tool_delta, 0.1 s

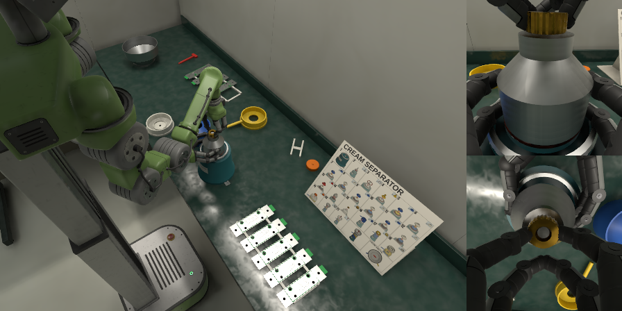R -92 883 874, -1 100 0, -69 0 72, 20, tips 18 -18 145, 18 18 145, -18 2 146, -18 -4 146. L -110 961 858, 89 10 44, 44 0 -90, 78, tips 18 47 147, 18 -47 147, -18 -46 146, -18 47 147. Base. Camera 1919, -2 77 64, 100 2 0

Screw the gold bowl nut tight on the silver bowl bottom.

R500497500500500520485t500524489i500464480m500464473r500534475 L500500501500500500485t500483499i500529496m500529496r500471496 B500500500
